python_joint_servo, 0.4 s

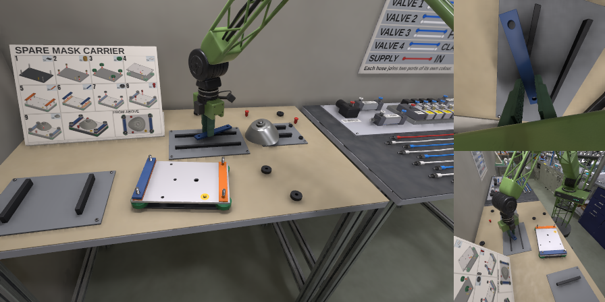R joints 4 51 86 0 43 98, 972 -70 18, 0 0 -100, -98 21 0, 21. Torso joints 641. Base. Camera 500 435 446, 49 -65 -58, -77 -64 6
arm.servo_j([0.076, 0.898, 1.495, -0.001, 0.752, 1.710])
arm.gripper.move(0.021)
torso.move(0.641)
base.move(0.000, 0.000, 0.000)

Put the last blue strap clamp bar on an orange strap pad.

arm.servo_j([0.065, 0.866, 1.524, -0.001, 0.756, 1.671])
arm.gripper.move(0.000)
